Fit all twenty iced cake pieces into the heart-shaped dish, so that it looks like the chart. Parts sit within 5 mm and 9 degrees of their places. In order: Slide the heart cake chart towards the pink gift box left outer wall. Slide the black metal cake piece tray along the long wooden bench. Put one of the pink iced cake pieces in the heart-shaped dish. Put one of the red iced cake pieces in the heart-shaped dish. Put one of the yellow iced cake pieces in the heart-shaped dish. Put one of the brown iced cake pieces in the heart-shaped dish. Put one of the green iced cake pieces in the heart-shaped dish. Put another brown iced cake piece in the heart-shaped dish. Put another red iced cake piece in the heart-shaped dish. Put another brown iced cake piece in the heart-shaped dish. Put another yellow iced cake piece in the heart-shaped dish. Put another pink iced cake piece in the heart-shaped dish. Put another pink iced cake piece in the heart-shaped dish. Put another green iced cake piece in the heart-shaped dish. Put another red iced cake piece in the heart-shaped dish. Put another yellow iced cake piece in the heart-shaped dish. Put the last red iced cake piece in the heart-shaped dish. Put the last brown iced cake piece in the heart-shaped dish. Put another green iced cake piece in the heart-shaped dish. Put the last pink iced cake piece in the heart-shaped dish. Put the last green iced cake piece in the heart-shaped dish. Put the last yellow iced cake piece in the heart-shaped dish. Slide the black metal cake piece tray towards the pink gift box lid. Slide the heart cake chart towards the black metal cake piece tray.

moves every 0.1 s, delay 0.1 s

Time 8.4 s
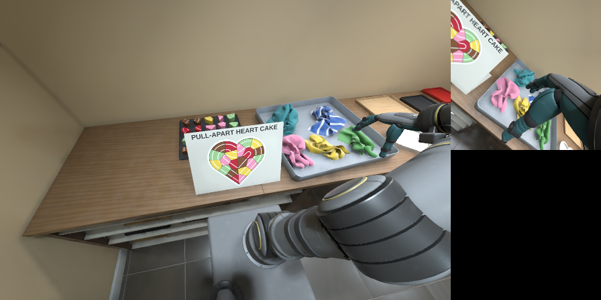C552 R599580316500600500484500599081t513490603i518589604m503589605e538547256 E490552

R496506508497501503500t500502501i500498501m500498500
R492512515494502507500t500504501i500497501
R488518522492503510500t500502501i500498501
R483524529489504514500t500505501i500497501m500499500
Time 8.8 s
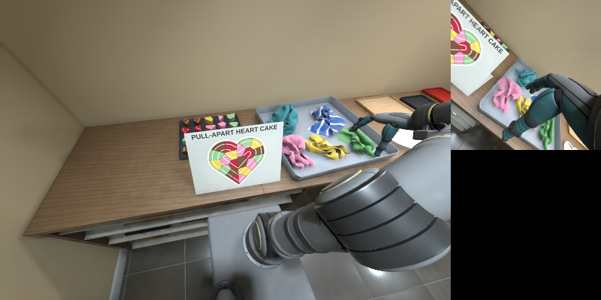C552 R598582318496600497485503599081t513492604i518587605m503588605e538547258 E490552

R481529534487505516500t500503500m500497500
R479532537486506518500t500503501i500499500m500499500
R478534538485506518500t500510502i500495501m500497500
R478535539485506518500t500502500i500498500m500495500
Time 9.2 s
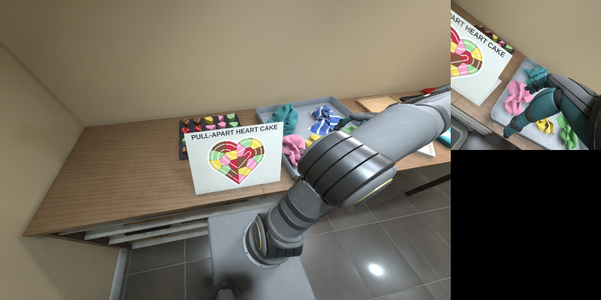C552 R592591327479596484489513598076t513496605i518583606m503586605e537547273 E490552

R478535538485505518500t500500499i500501499m500495500
R478535538485506518500t500498498i500504498m500495500
R478536538486506519500t500501499i500501498m500495500
R478536538486506519500t500503500i500498498m500496500
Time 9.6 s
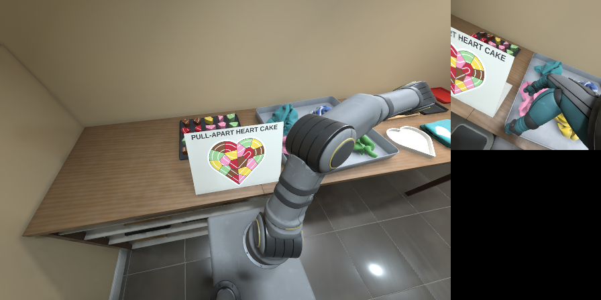C552 R584601339460587471491527596068t513499605i517579607m503580605e538552290 E490552

R478536538486506519500t500507501i500502500
R478536537485506519500t500502500i500504499m500498500
R478535537485506518500t500503500i500498499m500495500
R479533534486505517500t500502499i500494499m500496500
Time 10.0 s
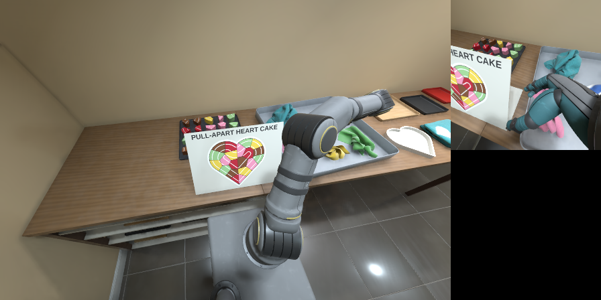C552 R577611350441571462489540591063t513504605i517581607m504576605e542561303 E490552

R481530530488505515500t500503499i500495498m500497500
R485523523491504512500t500502500i500504499m500498500
R489516517494503509500t500512500i500497501m500495500
R494509510t500501500i500499500m500499500
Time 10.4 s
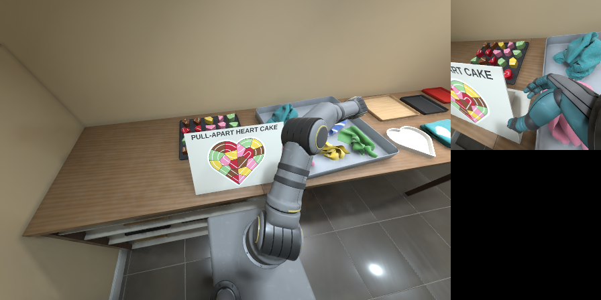C552 R571620359429556457487549586055t513507604i517578605m504572605e546570311 E490552

Rt500506500i500493500m500499500
Rt500495500i500497499m500502500
hold
hold
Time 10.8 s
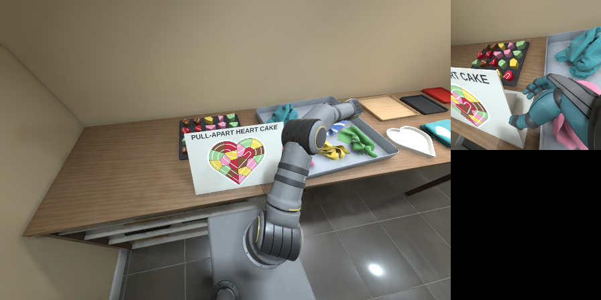C552 R570621361427553457486550585049t513510605i517571605m504571605e548572313 E490552

R498500499t500499500m500499500
R495502498t500502500i500497500m500497500
R490505496t500504500m500499500
R485508493t500511499i500493500m500497499
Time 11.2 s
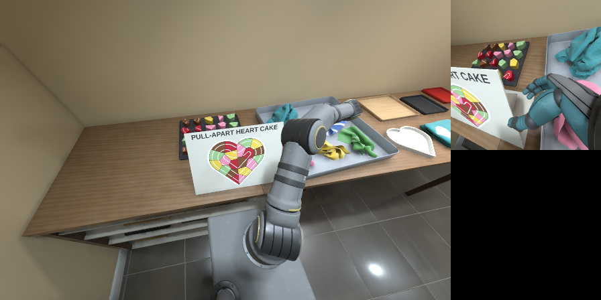C552 R569622360427553457486550585049t513509605i517570605m504570605e547572313 E490552

R481512491t500504500i500496500m500495500
R477514489t500504500i500497500m500497500
R477514489t500512498i500491499m500494499
R479513490t500503500i500495500m500496500
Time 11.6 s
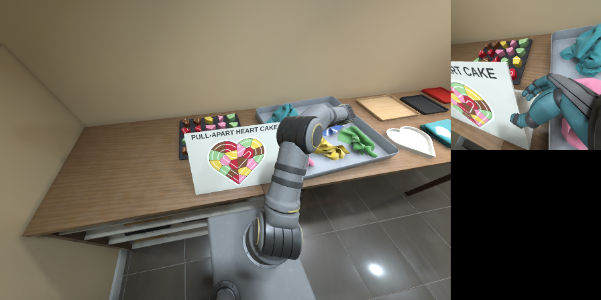C552 R564625358427553457486550586038t513515604i517565605m504566605e543569311 E490552

R483510492t500499500i501500500m500498500
R488507494t500502500i500498500m500499500
Rt500498500i500500501m500499500
Rt500501500i500499500
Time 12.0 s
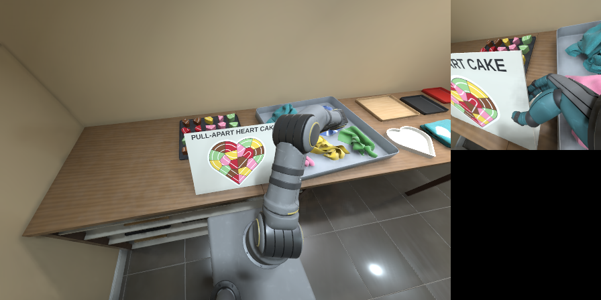C552 R558629355427553457486550586029t513520604i518560605m504563605e539566309 E490552

Rt500497500i500501500
Rt500498501m500499501
hold
Rm500499500
Rt500502500i500498500m500498500
Rt500505499
Rt500503500m500498500
Rt500505500i500496500m500495500
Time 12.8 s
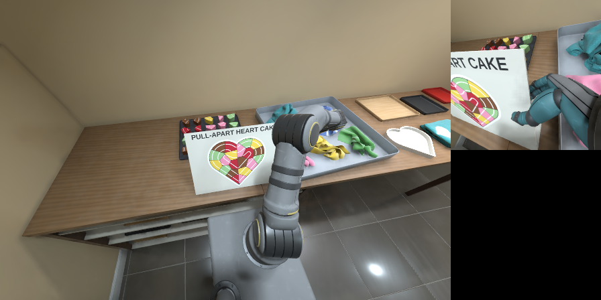C552 R558629355427553457486550585028t513519605i518560605m504560605e539565309 E490552

Ri500496500m500495500
Rt500505500i500496500m500495500
R500500500t500504500i500496500m500495500
Rt500504500i500496500m500495500
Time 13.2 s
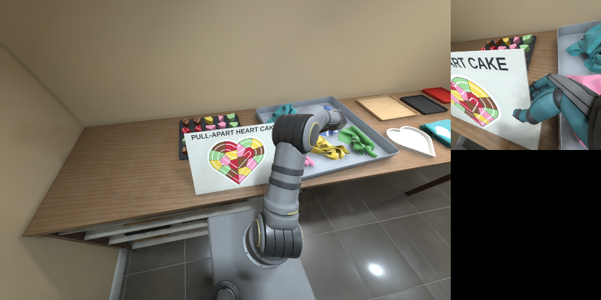C552 R558629355427553457486550585018t513524605i518555605m504555605e539565309 E490552

R501500500t500504500i500495500m500495500
Rt500505500i500495500m500494500
Rt500505500i500495500m500494500
Rt499505500i500495500m500494500
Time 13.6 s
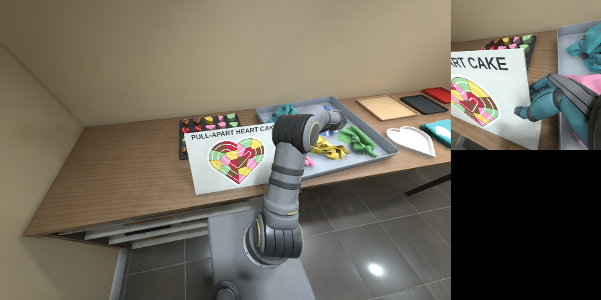C552 R558629355427553457486550585008t513529605i518550605m504549606e539565309 E490552

R500500500t499505500i500495500m500500499
Ri500495500
Rt501510496i500494497m500494497
Rt503520490i499487493m500490496
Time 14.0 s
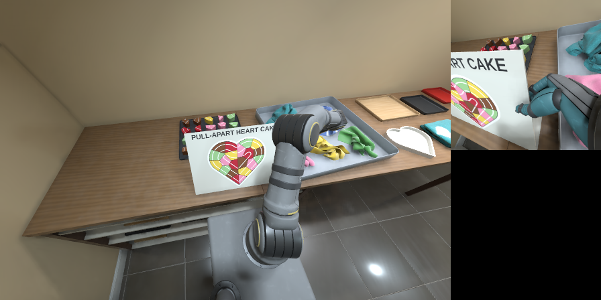C552 R558629355427553457486550585001t513533605i518546606m504547605e539566309 E490552

Rt504528484i498482490m501488495
Ri498483491
hold
hold
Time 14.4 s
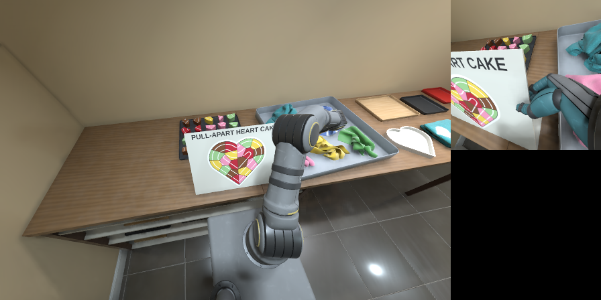C552 R558629355427553457486550585000t514534604i518544605m507544605e539566309 E490552

hold
R500500500499500500500
hold
Rm497489494
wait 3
R499499500
R498499500t504527486i498484492m497488494
